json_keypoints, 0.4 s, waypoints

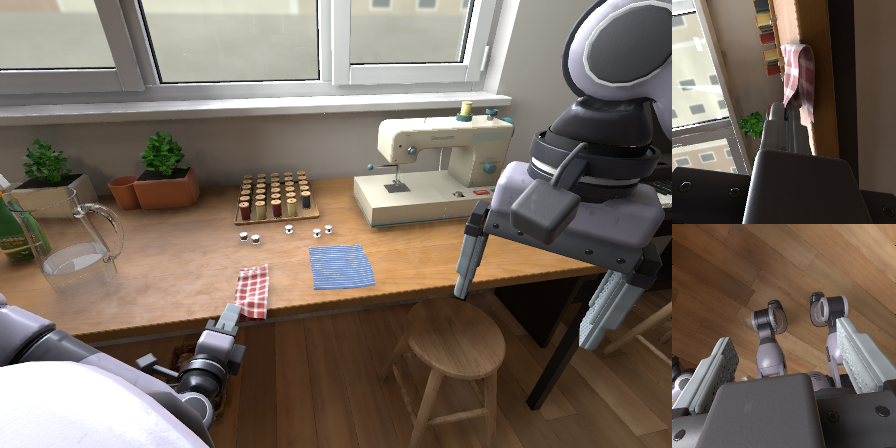R 403 27 1015, 0 0 -100, 0 -100 0, 94. L 361 448 777, 82 56 -10, -27 22 -94, 2. Camera 132 51 1229, 70 49 -52, 57 -82 0
{"right": {"points": [402.6, 26.8, 1134.7, 402.6, 83.8, 1014.7, 402.6, -30.2, 1014.6]}, "left": {"points": [262.7, 380.5, 789.3, 358.1, 450.6, 766.6, 364.0, 445.7, 787.0]}}

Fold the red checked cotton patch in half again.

{"left": {"points": [259.4, 388.3, 788.1, 356.9, 455.2, 764.4, 363.0, 450.0, 787.1]}}
